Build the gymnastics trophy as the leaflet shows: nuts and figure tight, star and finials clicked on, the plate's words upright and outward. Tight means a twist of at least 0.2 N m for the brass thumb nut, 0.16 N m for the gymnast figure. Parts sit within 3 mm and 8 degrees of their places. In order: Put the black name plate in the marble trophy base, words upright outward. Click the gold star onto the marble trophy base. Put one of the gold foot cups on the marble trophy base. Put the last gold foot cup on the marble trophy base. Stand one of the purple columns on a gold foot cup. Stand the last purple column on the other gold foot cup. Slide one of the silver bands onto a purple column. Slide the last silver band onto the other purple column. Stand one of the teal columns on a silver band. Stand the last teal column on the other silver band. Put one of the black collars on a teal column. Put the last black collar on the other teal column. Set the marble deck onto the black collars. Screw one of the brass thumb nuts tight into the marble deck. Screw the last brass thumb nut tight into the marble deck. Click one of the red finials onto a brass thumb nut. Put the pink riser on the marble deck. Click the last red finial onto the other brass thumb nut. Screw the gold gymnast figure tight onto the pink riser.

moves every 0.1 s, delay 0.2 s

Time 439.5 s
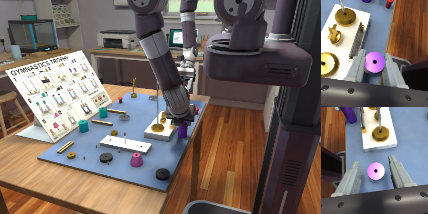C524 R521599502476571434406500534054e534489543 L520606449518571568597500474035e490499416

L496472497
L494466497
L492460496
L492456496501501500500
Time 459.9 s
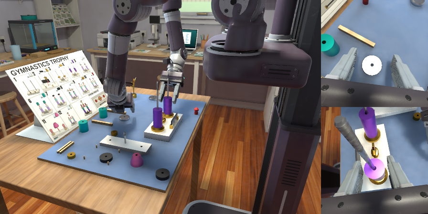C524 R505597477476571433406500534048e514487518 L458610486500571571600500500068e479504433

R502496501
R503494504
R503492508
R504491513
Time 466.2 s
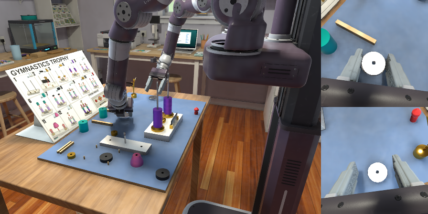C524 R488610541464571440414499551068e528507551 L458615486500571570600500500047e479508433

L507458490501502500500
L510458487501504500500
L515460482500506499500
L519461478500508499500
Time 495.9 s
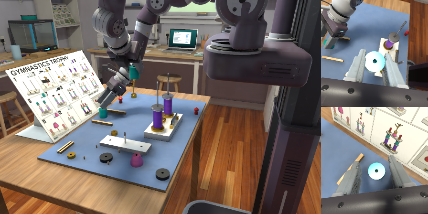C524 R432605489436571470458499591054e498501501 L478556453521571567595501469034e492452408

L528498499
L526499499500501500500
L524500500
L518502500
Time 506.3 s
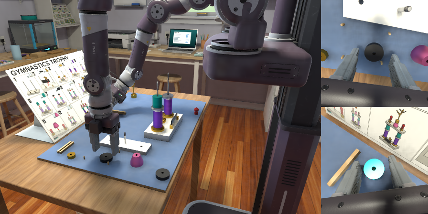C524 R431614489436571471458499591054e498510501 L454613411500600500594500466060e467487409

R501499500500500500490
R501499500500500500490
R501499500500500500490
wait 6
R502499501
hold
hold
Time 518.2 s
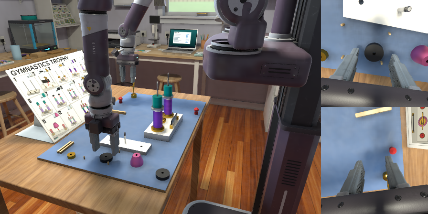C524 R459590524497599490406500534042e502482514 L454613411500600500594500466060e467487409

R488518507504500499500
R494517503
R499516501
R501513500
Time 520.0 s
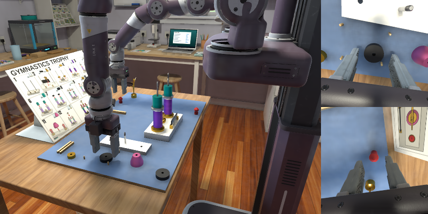C524 R447607531500600500406500534042e499507513 L453615411500600500594500466060e466488409

L501507500
L501505500
L501503500
L500502500
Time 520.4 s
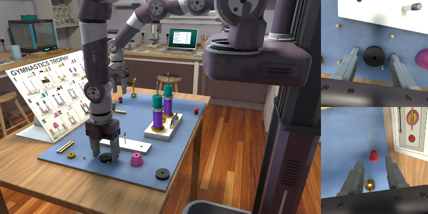C524 R447607531500600500406500534042e499507513 L453618411500600500594500466060e466492409

hold
hold
L501499500500499500460
L501499500500499500460
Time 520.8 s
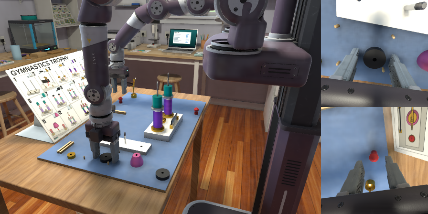C524 R447607531500600500406500534042e499507513 L453620411500600500594500466060e466493409

L501499500500500500460
L501499500500500500490
L501499500500500500490
L501499500500500500490
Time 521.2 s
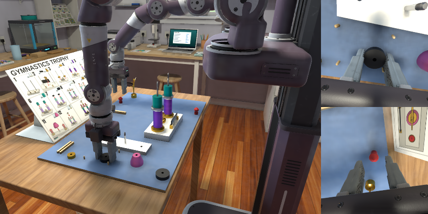C524 R447607531500600500406500534042e499507513 L453620411500600500594500467041e466493409

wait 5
L501498500
L501495500
L501492500
L502487500
L503481501
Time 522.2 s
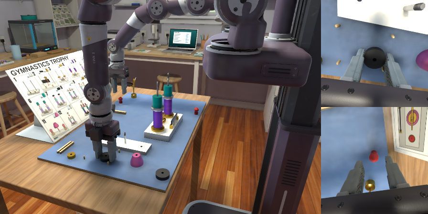C524 R447607531500600500406500534042e499507513 L453619411500600500594500466041e466493409

L502472502
L503466504
L505461508500500500500
L509459512
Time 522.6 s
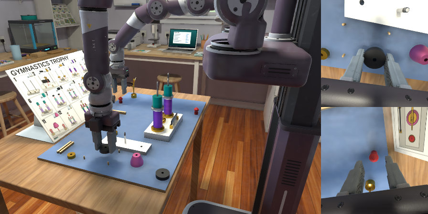C524 R447607531500600500406500534042e499507513 L454609411500600500594500466041e467485409

L513459517
L516460522
L519461525
L520462528
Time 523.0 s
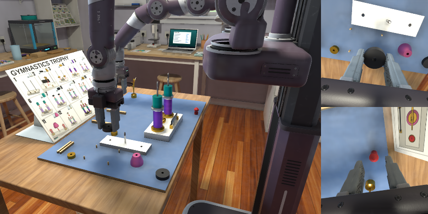C524 R447607531500600500406500534042e499507513 L457593417499600500594501466041e473469412

L522463530
L522463531
L523463532
L523464533
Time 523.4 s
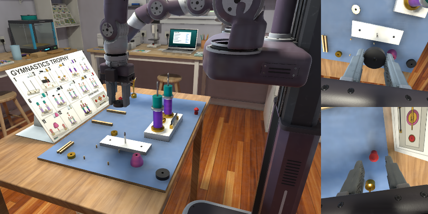C524 R447607531500600500406500534042e499507513 L466577429499600500594501466041e485454420

L524469533
L525476534
L528484536
L530491538
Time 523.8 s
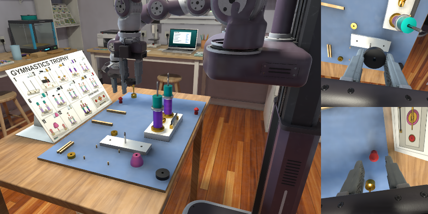C524 R447607531500600500406500534042e499507513 L475563443499600500594501466041e499443426

L531494538
L531495538
L531497537
L530499535
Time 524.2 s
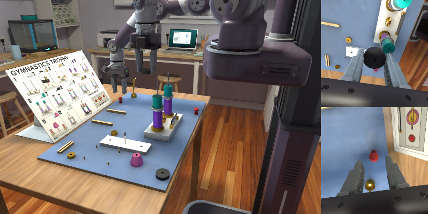C524 R447607531500600500406500534042e499507513 L486560456499600499594501466041e509440433

L527500531
L524502525
L521503520
L519504516
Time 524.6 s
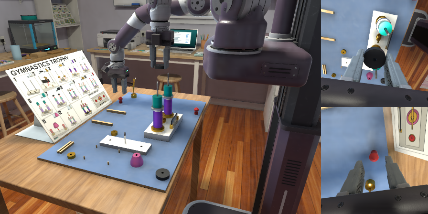C524 R447607531500600500406500534042e499507513 L499559472499600499594501466041e517441441

L514505511
L509505507
L504504503
L502504500
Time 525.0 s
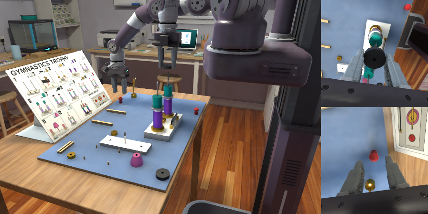C524 R447607531500600500406500534042e499507513 L505561478499600500594500466041e521444446

L501504499
L501504499
L501503499
L501502499
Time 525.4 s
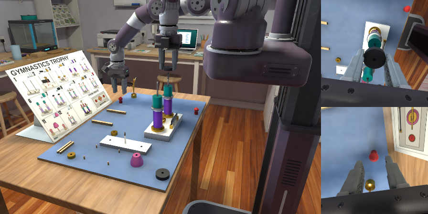C524 R447607531500600500406500534042e499507513 L506563479500600500594500466041e521445447

L501501499
hold
hold
hold
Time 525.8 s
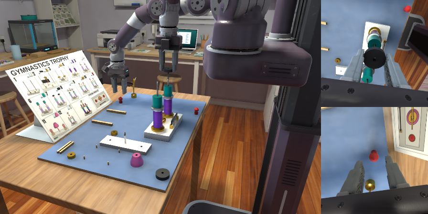C524 R447607531500600500406500534042e499507513 L506564479500600500594500466041e520446448

hold
L500500498
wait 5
L500501499
L500502499
L500503499
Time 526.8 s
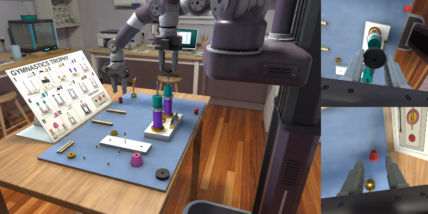C524 R447607531500600500406500534042e499507513 L506565479500600500594500466041e520446448

L501504498
L501504498
L501503499
L500503499
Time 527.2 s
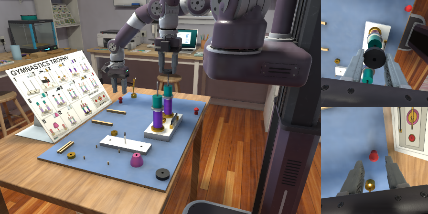C524 R447607531500600500406500534042e499507513 L506566479500600500594500466041e520447449

L500503499
L501502499
hold
hold
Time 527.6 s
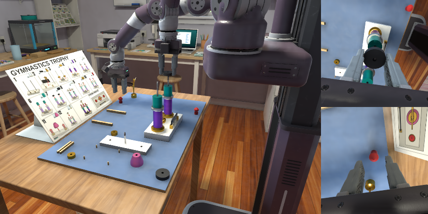C524 R447607531500600500406500534042e499507513 L505568479500600500594500466041e519448450

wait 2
L500501499
L500503499
L501506499
L501509499
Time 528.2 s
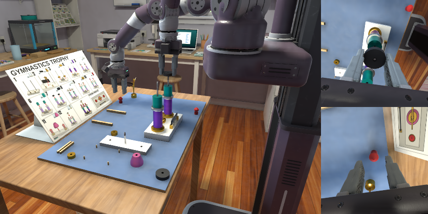C524 R447607531500600500406500534042e499507513 L506568479500600500594500466041e519449450

L501511499
L500513499
L500515498
L500513499
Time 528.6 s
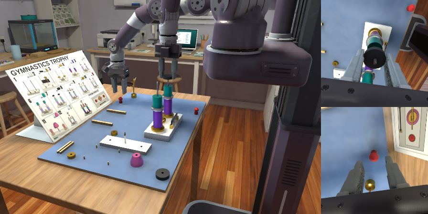C524 R447607531500600500406500534042e499507513 L506572479500600500594500466041e518451452

L500509499
L501506499
L501505499
hold
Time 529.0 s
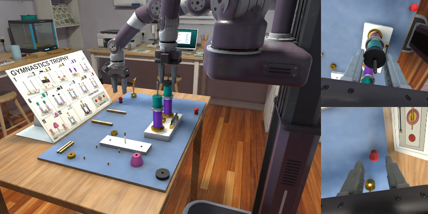C524 R447607531500600500406500534042e499507513 L506578479500600500594500466041e517456455

L501501498
hold
R501498499
hold
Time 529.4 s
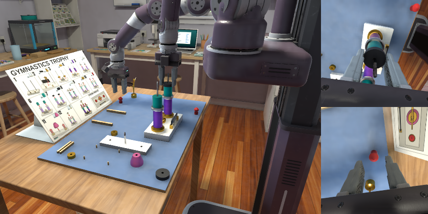C524 R447607531500600500406500534042e499507513 L506579479500600500594500466041e517457456

hold
L500500499500500500515
hold
L501499499
hold
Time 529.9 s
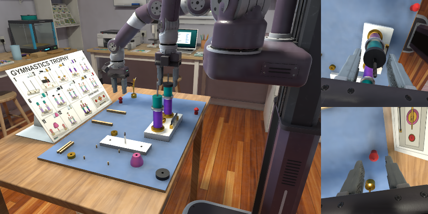C524 R447607531500600500406500534042e499507513 L506579479500600500594500466051e516457456

hold
L500499499
L500497499
L501493499
L501488499
L501481499
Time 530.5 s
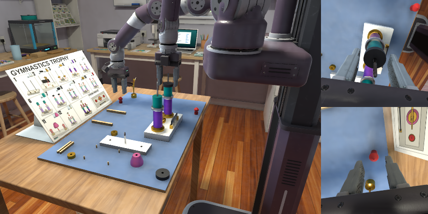C524 R447607531500600500406500534042e499507513 L505579479500600500594500466056e516457456

L501474498
L501469494
L500468489
L499474477
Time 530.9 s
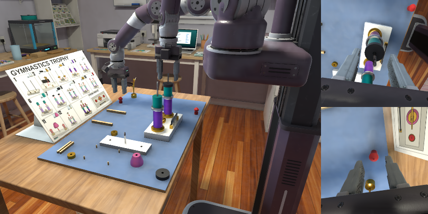C524 R447607531500600500406500534042e499507513 L506572479500600500594500466056e518451452

L499482465
L500489455
L500494449
L500496447
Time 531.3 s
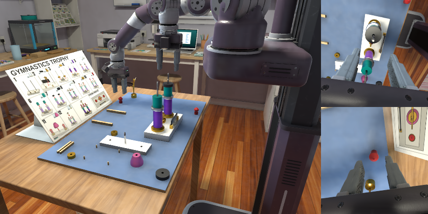C524 R447607531500600500406500534042e499507513 L505561470500600501594501466056e520441442

L500497447
L500499448e496494473
L499503449
L498509451
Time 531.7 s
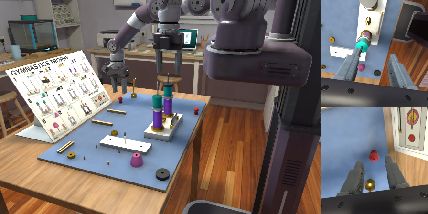C524 R447606531500600500406500534042e499507513 L505559449500600501594500466056e519436430

L496515453
L497522455
Re500503500 L497525456e498525466
L495526456
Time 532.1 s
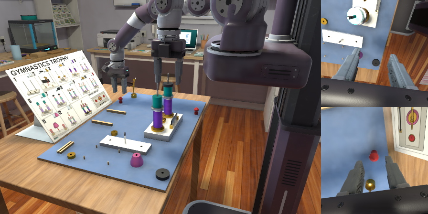C524 R447606531500600500406500534042e499507513 L503563429499600501594501466056e512436422

L496529452e481529464
L495528453
L493528457
L496533464
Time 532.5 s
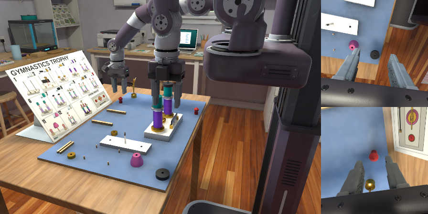C524 R447606531500600500406500534042e499507513 L502573413500600501594500466056e504447409

L498535471
L500538479
L501540486
L501538491
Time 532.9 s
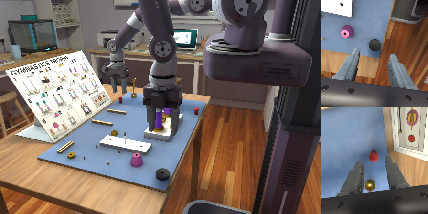C524 R447607531500600500406500534042e499507513 L499588395500600501594500466056e493461394

L501533494
L501526497
L500520498
L501517500
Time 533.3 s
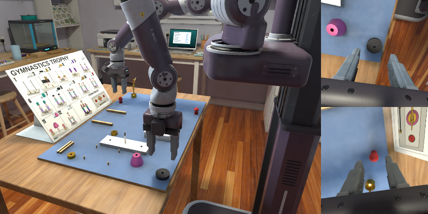C524 R447606531500600500406500534042e499507513 L499604390500600500594500466056e486478388

L501515500
L501512500
L502509500
L501505500
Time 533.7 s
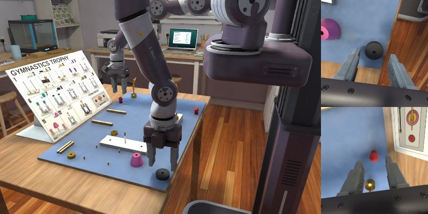C524 R447606531500600500406500534042e499507513 L499611390500600500594500466056e484487387

hold
hold
hold
hold
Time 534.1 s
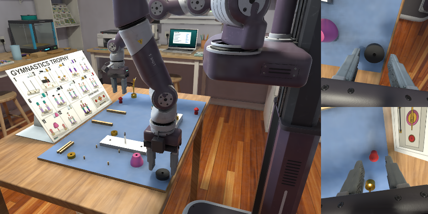C524 R447606531500600500406500534042e499507513 L499615390500600500594500466056e483490387

hold
L501500501
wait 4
L501501500
L501504500
L501506500
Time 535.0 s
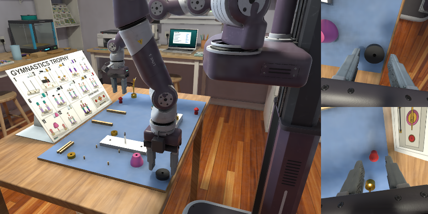C524 R447606531500600500406500534042e499507513 L499615390500600500594500466056e483490388

L502506500
L501506499
L501506499
L501505500
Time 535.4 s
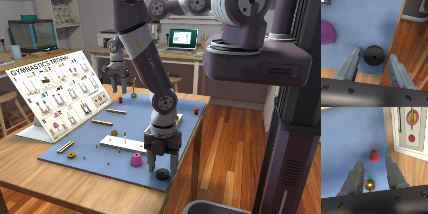C524 R447606531500600500406500534042e499507513 L499617390500600500594500466056e483492388

L500503500
hold
hold
L501499500500500500460
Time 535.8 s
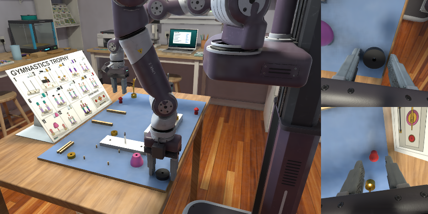C524 R447606531500600500406500534042e499507513 L499620390500600500594500466056e482495387

L501499500500500500460
L501499500500500500460
L501500500500500500490
L501500500500500500490
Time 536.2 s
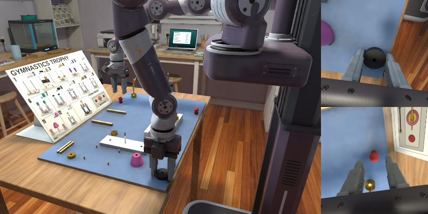C524 R447606531500600500406500534042e499507513 L499620390500600500594500466041e482495387

L501499500500500500490
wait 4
L501499501
hold
L501496501
L502492500
L502486501
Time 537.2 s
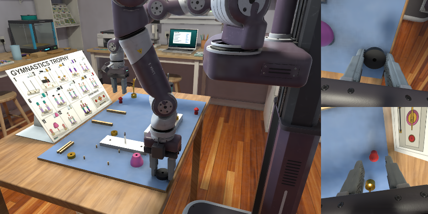C524 R447606531500600500406500534042e499507513 L499620390500600500594500466041e482495388

L501480501
L500473503
L499466505
L500459509
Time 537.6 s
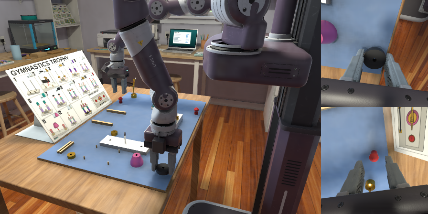C524 R447606531500600500406500534042e499507513 L499614391500600500594500466041e483489388

L501455513
L501456519
L499459526
L498461532
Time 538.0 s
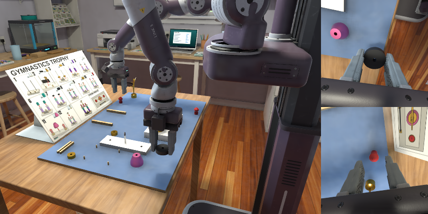C524 R447606531500600500406500534042e499507513 L499598394499600500594500466041e488472393

L497463536
L498464537
L498465537
L498466537
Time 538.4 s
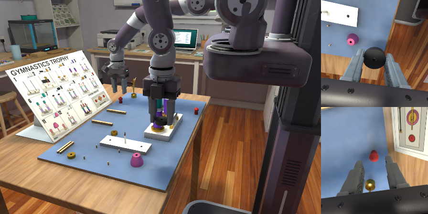C524 R447607531500600500406500534042e499507513 L498581407499600499594500466041e498454407

L498467536e533476510
L497469536
L497474535
L497483533
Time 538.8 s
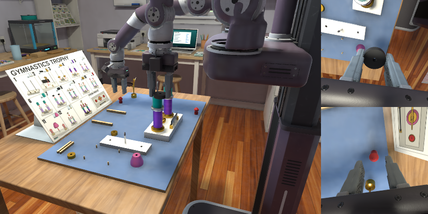C524 R447607531500600500406500534042e499507513 L497567422500600500594500466041e511442415

L498491531
L499497529
L499500528
L500502526
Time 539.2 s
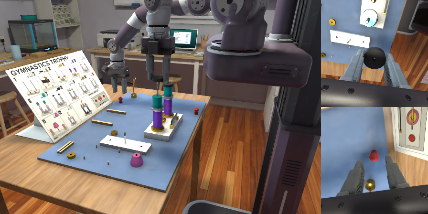C524 R447606531500600500406500534042e499507513 L496560436500600499594500466041e518438418

L500503523
L500503517
L500503511
L500504505
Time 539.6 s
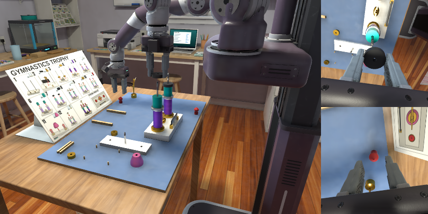C524 R447606531500600500406500534042e499507513 L496560445500600499594500466041e517440425

L501505501
L501505500
L500504500
L500503500
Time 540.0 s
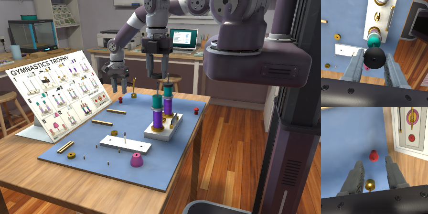C524 R447606531500600500406500534042e499507513 L495563450500600500594500466041e516442427

L501502500
L501501499
L501500499
hold
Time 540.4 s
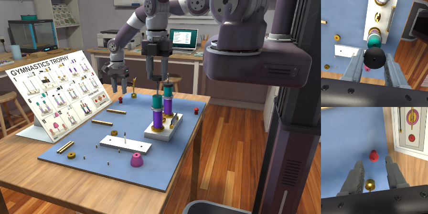C524 R447606531500600500406500534042e499507513 L495564450500600500594500466041e515443428

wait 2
L501500500
L500501500
L500501499
L501502499
L501504499
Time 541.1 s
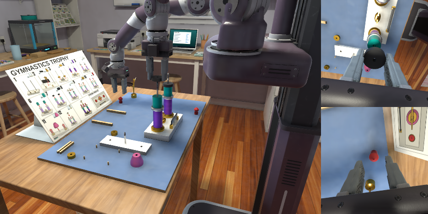C524 R447606531500600500406500534042e499507513 L495565450500600500594500466041e515444429

L501504499
L501504499
L501504499
L501503500
